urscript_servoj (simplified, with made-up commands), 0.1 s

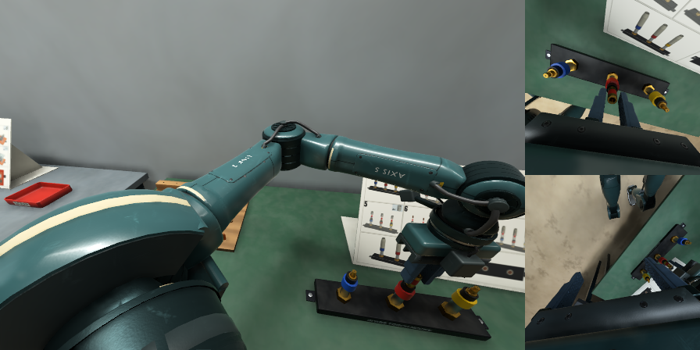R joints 114 48 -67 119 -53 115 -98, 300 -185 341, 0 0 -100, 0 100 0, 110. L joints 95 19 -90 96 -86 91 123, 438 24 139, 1 0 -100, 73 -69 0, 23. Torso joints 378. Base. Head 50 32. Camera 87 69 488, 55 65 -53, 77 -64 0
right: servoj([1.9930, 0.8387, -1.1777, 2.0691, -0.9293, 2.0078, -1.7049])
right: rq_move(0)
left: servoj([1.6551, 0.3301, -1.5666, 1.6689, -1.4971, 1.5967, 2.1552])
left: rq_move(202)
set_torso([0.378])
set_base([0.000, 0.000, 0.0000])
set_head([0.8712, 0.5575])

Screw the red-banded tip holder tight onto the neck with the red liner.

left: servoj([1.6621, 0.3268, -1.5757, 1.6637, -1.4888, 1.5936, 2.6498])
set_base([0.000, 0.000, -0.0004])
